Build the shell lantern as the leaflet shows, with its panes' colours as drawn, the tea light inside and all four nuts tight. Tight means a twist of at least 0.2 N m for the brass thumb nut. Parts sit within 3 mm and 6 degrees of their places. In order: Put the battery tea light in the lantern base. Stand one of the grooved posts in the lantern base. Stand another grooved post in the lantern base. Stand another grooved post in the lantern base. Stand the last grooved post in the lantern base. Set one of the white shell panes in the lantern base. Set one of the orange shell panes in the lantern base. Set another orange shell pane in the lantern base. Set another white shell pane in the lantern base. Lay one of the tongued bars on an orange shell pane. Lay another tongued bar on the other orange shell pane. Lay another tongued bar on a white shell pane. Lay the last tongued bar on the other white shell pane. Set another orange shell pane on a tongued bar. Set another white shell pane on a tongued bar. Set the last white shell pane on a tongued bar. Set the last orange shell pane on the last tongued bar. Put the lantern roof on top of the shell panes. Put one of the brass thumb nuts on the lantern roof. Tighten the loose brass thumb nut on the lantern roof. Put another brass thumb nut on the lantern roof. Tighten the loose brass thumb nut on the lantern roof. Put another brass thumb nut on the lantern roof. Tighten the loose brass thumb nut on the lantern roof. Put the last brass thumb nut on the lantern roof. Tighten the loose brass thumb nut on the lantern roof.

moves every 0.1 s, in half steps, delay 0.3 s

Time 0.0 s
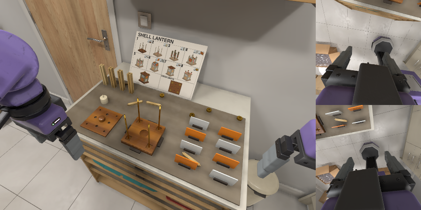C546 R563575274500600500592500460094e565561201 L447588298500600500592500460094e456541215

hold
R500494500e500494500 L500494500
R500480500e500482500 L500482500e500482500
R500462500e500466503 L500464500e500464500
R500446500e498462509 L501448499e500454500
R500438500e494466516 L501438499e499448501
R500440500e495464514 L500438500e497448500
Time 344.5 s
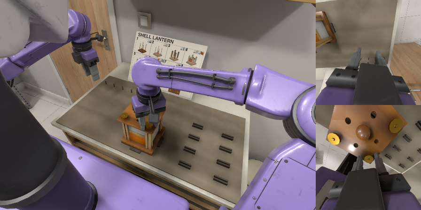C546 R497615335499600500589501545037e565546287 L433607395500600500423500564044e369583349

R500500500500370500500
R500500500500370500500e516566530
R500500500501370499500
R500502500501370499500e507566528
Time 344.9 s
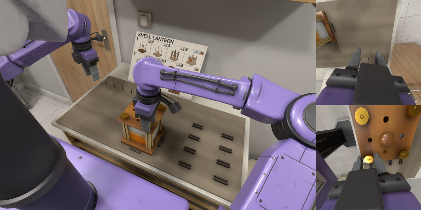C546 R497615335499600500527501596037e570557293 L433607395500600500423500564044e369582349

R499502499500370500500
R499502499500370500500e501568525
R500500500500370500500
R500500500501370501500e493566523
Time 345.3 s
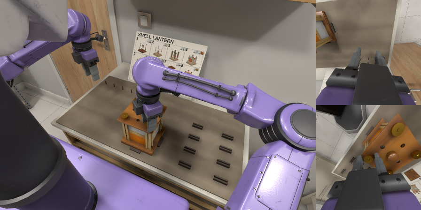C546 R497615335500600500447500585037e572568298 L433607395500600500423500564044e369582349

R500500500501370501500
R499500499500370500500
R500500500501368499500
R500500500501368499500e493524507
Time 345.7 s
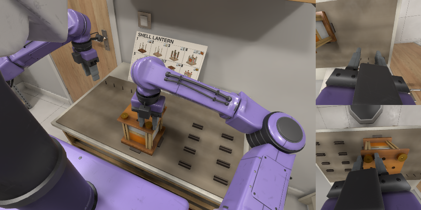C546 R497615335500600500401500517037e572580303 L433607395500600500423500564044e369582349

R500500500500370500500e497510503
R501500499500370500500e500502500
R501500499500370500500e499508501
R501502499500376500500
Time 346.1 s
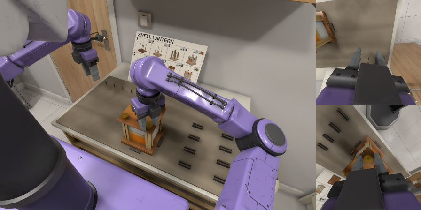C546 R497615335500600500422500438037e570589305 L433607395500600500423500564044e369582349

R500500500500416500500
R500500500500460500500
hold
R500500500500500500463
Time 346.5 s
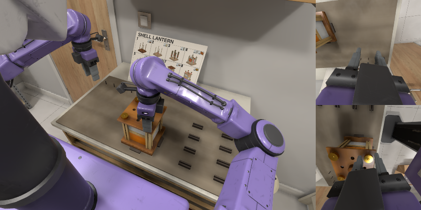C546 R497615335500600500492500400037e569590306 L433607395500600500423500564044e369582349

hold
hold
hold
R500500500500508500500
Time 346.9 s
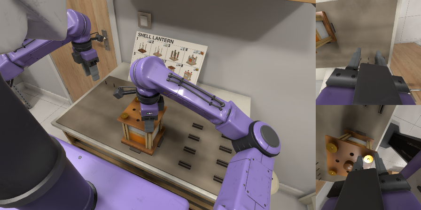C546 R497615335500600500510500401028e569592306 L433607395500600500423500564044e369582349

R500500500500546500500
R500500500500590500500
R500500500500620500500
R501500499500630500500e515440481
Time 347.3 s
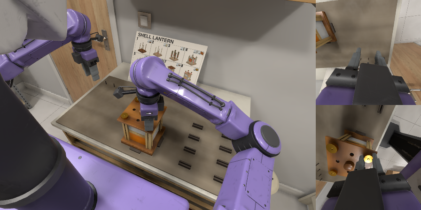C546 R497615335500600500506500400026e569592306 L433607395500600500423500564044e369582349

R500500497500632500500
R500500497499632499500e509438478
R500500497497632500500
R500500497497632500500e499438477
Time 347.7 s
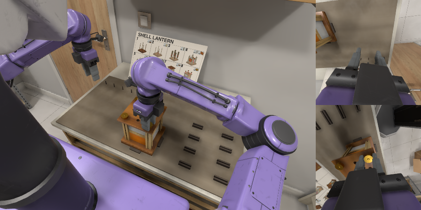C546 R497615335500600501438500422026e571583303 L433607395500600500423500564044e369582349

R500500497497632500500
R497500497497632500500
R497500497499632501500e489436474
R497500497500632500500
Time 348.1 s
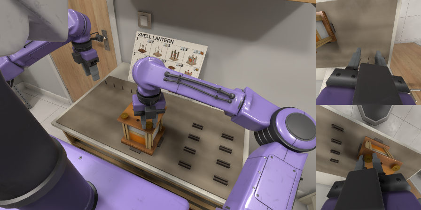C546 R497615335500600500400500494026e572572299 L433607395500600500423500564044e369582349

R497500497500632500500e485440472
R497500497499632501500
R497500497499632501500e476442470
R497500497499632501500
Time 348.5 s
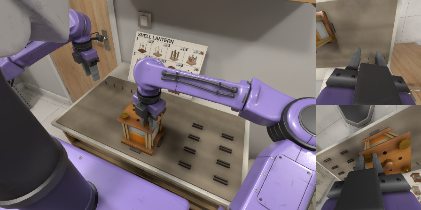C546 R497615335500600500429500570026e571560294 L434607395500600500423500564044e369582349

R499500499497630500500e466442466
R497498500497630500500
R497498500499632499500e456446465
R499498499499632499500
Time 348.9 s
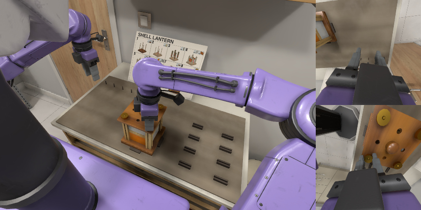C546 R497615335499600500505500600026e567549289 L434607395500600500423500564044e369582349

R499498499500632500500
R497498500500630500500e444452463
R499498501500630500500
R499498501500630500500
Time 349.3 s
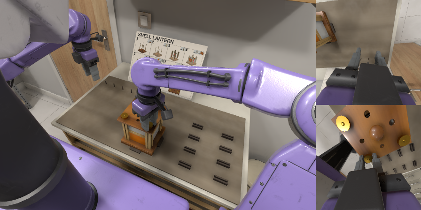C546 R497615335499600500578501563026e559538282 L433607395500600500423500564044e369583349

R499498501500630500500e455474475
R501498501500630500500e481488488
R501498501500630500500e496496496
R501498501500632500500e494496497
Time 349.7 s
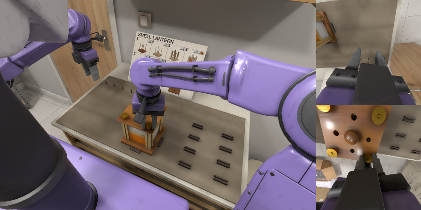C546 R497615335499600500599501485026e548530275 L433607395500600500423500564044e369582349

R500498500500632500500e487494494
R500498500500624500500
R500498500500584500500
R500498500500540500500
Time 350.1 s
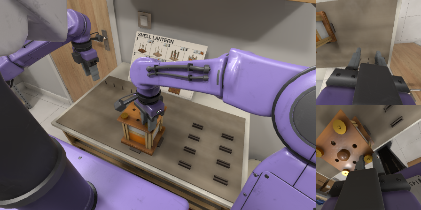C546 R497615335499600500555501416026e545528273 L433607395500600500423500564044e369582349

hold
hold
hold
hold
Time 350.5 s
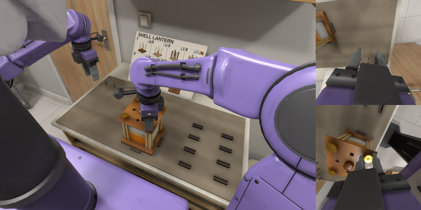C546 R497615335499600501510501400026e539526271 L433607395500600500423500564044e369582349

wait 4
R500500500500500500515
R500500500500500500511
hold
hold
R500500500500474500500e520508510
R501500499500430500500
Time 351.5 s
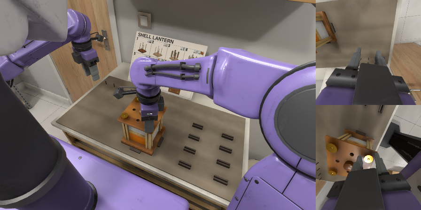C546 R497615335499600501510501400037e539526271 L433607395500600500423500564044e369582349

R500500500500392500500e564530534
R501500499500374500500
R500500500500370500500e566544541
R500500500500370500500
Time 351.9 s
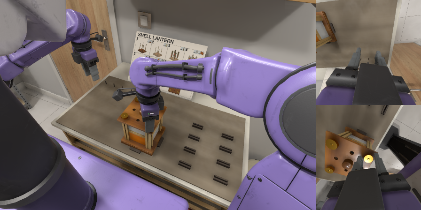C546 R496615335499600501527501404037e543527272 L433607395500600500423500564044e369582349

R500500500500370500500e559550540
R500500500500370500500
R501500501500370500500e549556539
R500500500500370500500
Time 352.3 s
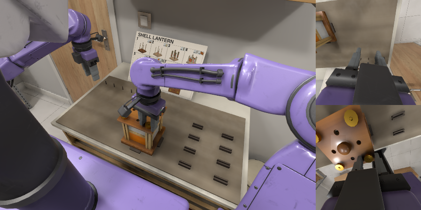C546 R497615335499600500589501454037e555534279 L433607395500600500423500564044e369583349

R501500499500370500500e540560536
R500500497501370501500
R501500499501370501500e530562533
R500500500500370500500
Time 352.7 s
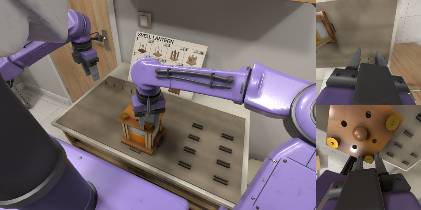C546 R497615335499600500594501535037e563544286 L433607395500600500423500564044e369583349

R500500500501370499500e519562533
R500500500501370499500
R500502500500370500500e514564529
R500502500500370500500
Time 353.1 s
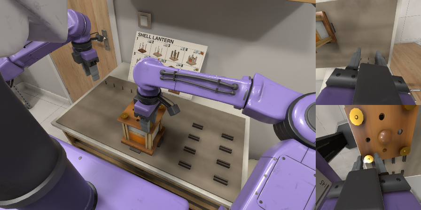C546 R497615335499600499537501593037e569555292 L433607395500600500423500564044e369583349

R500502500500368500500e507570528
R500500500501368501500
R500500500501370501500e500566524
R500500500501370499500
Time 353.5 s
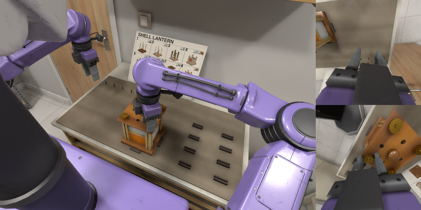C546 R497615335500600499456501590037e572567297 L433607395500600500423500564044e369582349

R500500500501370499500e491562522
R500500500500370500500
R500500500500370500500
R500500500500370500500e489538512
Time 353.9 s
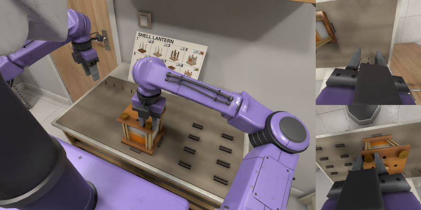C546 R497615335500600500404500527037e572578302 L433607395500600500423500564044e369582349

R500500500500370500500e495520506
R500500500501370501500e500502500
R499500499501370501500e500502500
R501500499500368500500
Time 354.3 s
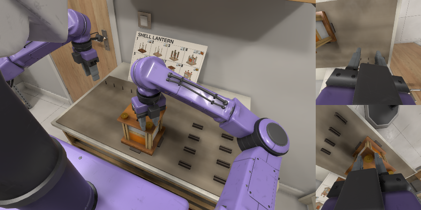C546 R497615335500600500415500447037e570588305 L433607395500600500423500564044e369582349

R500502500500394500500
R500502500500438500500
hold
hold
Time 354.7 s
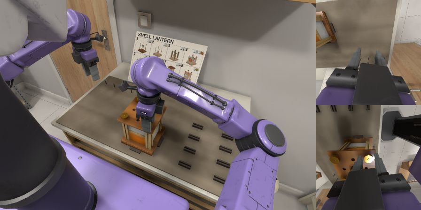C546 R497615335500600500483500401037e570590305 L433607395500600500423500564044e369582349

R500498500500500500463
hold
hold
hold
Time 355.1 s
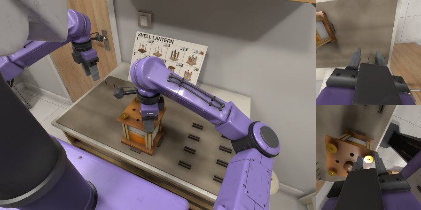C546 R497615335499600500510500401037e569593306 L433607395500600500423500564044e369582349

R500498500500526500500
R500498500500570500500
R500498500500608500500
R500498500500626500500
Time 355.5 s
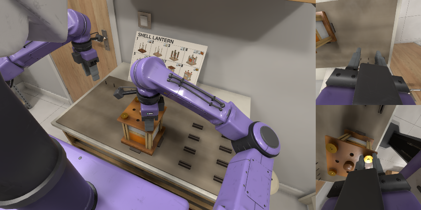C546 R497615335499600500510500400026e569593306 L433607395500600500423500564044e369582349

R500498500499632499500e512434481
R500498500499632499500
R500498500499632499500
R500498500499632499500e502434477
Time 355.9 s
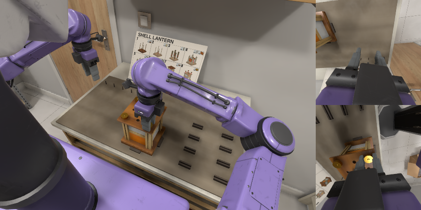C546 R497615335499600501446500416026e571585304 L434607395500600500423500564044e369582349

R500498500499630499500
R500498500499630499500
R500500500500630500500e492436473
R499500499500632500500
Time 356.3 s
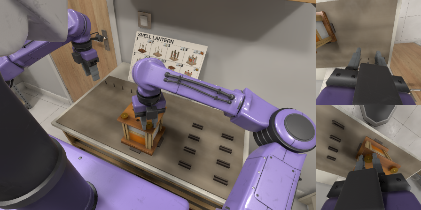C546 R497615335500600500401500484026e572573300 L433607395500600500423500564044e369582349

R499498499500632500500e485440472
R499500499500630500500
R499498499499630501500
R499498499499630501500e472442469
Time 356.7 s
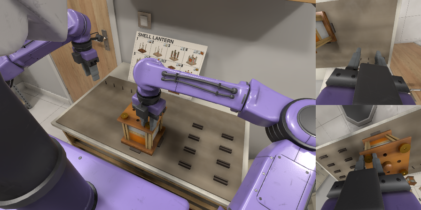C546 R497615335500600500422500563026e571561295 L433607395500600500423500564044e369582349

R499498499499630499500
R499498499499630499500e464446468
R499498499499632499500
R499498499499632501500
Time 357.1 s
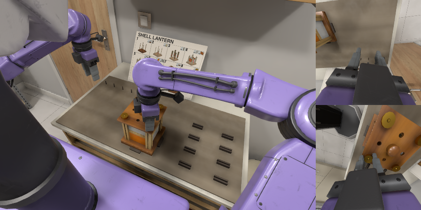C546 R497615335499600500494500600026e567549289 L433607395500600500423500564044e369582349

R499498499499630501500e452448464
R497498500500630500500
R499498501497630500500e442456466
R497498500497630500500
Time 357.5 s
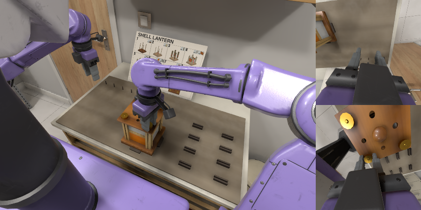C546 R497615335499600500571500571026e559539283 L433607395500600500423500564044e369582349

R499498501500630500500e446468467
R500498500500630500500e469482480
R500498500500632500500e490494491
R500496500500632500500e498498496
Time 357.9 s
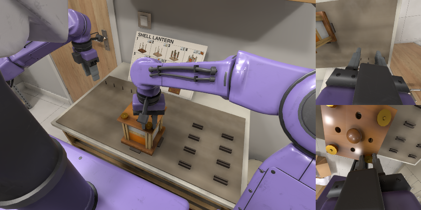C546 R497615335499600499600501495026e549530276 L433607395500600500423500564044e369582349

R500496500500630500500e501500499
R500496500500630500500e497498497
R500496500500606500500
R500496500500562500500
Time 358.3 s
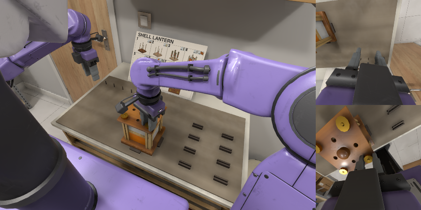C546 R497615335499600500563501422026e545528273 L433607395500600500423500564044e369583349

hold
hold
hold
hold
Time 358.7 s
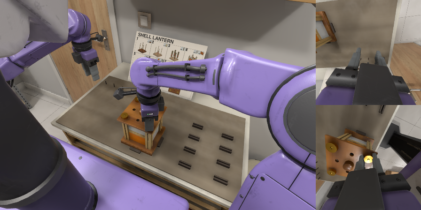C546 R497615335499600501511501401026e542527272 L433607395500600500423500564044e369582349

hold
R501496499
R501494499
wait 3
R500496497500500500515
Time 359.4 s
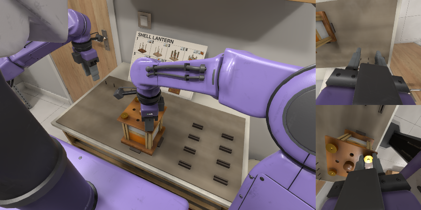C546 R497615335499600501510501401026e542527272 L433607395500600500423500564044e369582349

R500494497500500500511
hold
R500500500
R501502501500494500500e507504507
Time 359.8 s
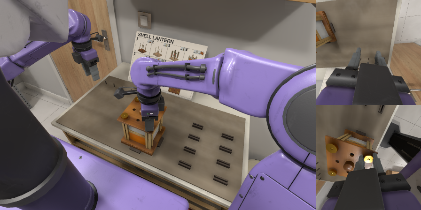C546 R497615335499600501510501401041e542527272 L433607395500600500423500564044e369582349

R500502500500458500500e528514517
R500500500500416500500
R501500499500388500500e560534535
R503500500500378500500
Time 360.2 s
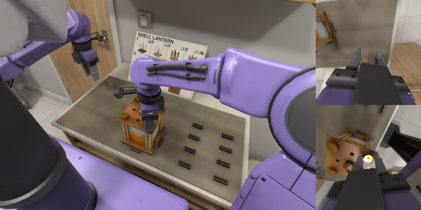C546 R497615335499600501513501401037e543527272 L433607395500600500423500564044e369582349

R500502500501378499500e559544540
R500502500501378499500
R500500500500378500500
R500500500500384500500e543548533
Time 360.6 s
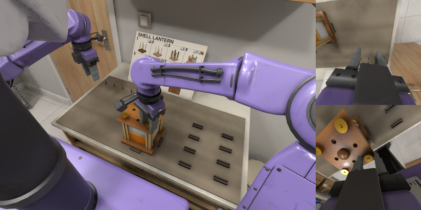C546 R497615335499600500574501433037e552532277 L433607395500600500423500564044e369582349

R500500500500422500500
R500500500500462500500
hold
R499500499500500500463
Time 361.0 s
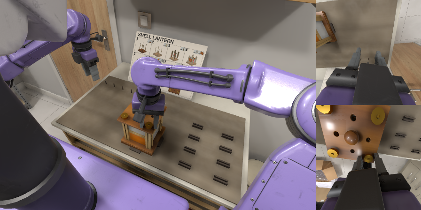C546 R497615335499600500600501501037e561541284 L433607395500600500423500564044e369582349

hold
hold
hold
R499500499500506500500
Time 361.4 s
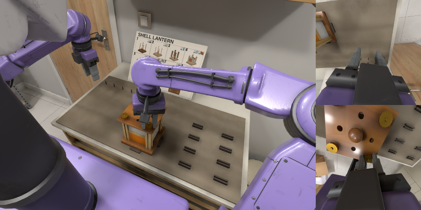C546 R497615335499600500599501510026e563543285 L433607395500600500423500564044e369582349

R500500500500540500500
R500500500500578500500e475470480
R500500500500604500500
R499500499500604500500
R500500500500574500500
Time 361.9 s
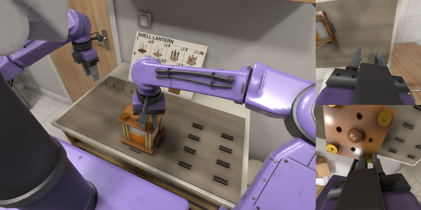C546 R497615335499600500600501503026e562542285 L433607395500600500423500564044e369582349

hold
hold
hold
hold
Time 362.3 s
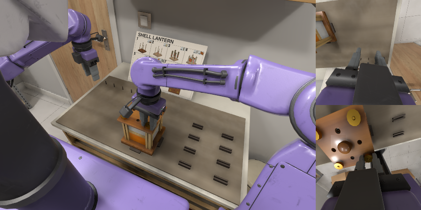C546 R497615335499600500584501445025e555535279 L433607395500600500423500564044e369582349

hold
R500500500e507506504
R501502501e506506505
hold
hold
